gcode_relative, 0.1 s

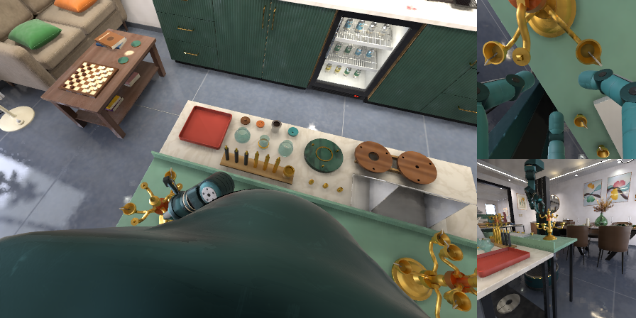R 184 211 1051, -5 17 -98, 48 -86 -17, 55, tips 0 -36 152, 31 18 153, -31 18 153. Base. Camera 91 18 1719, 44 13 -89, 28 -96 0

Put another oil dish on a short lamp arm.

G91 G1 X6.8 Y-12.1 Z-3.9 A-1.0 B0.5 C-3.7 S54.6
